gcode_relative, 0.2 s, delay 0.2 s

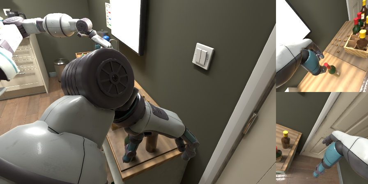R 733 -278 1067, 1 0 -100, 100 0 1, 119, tips 21 -14 152, 30 130 154, 6 130 155. L 598 544 997, 5 -2 -100, -97 25 -6, 34, tips 22 -31 153, 30 -85 155, 6 -85 155. Base. Camera 637 -504 1397, 16 83 -54, 99 -17 4

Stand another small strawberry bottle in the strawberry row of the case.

T2 G91 G1 X0.0 Y-0.1 Z-19.7 A0.0 B0.0 C0.0 S31.3
T2 M100 (thumb) 0.4 -1.8 -0.4
T2 M100 (index) 0.0 2.9 -1.0
T2 M100 (middle) 0.0 3.2 -1.0
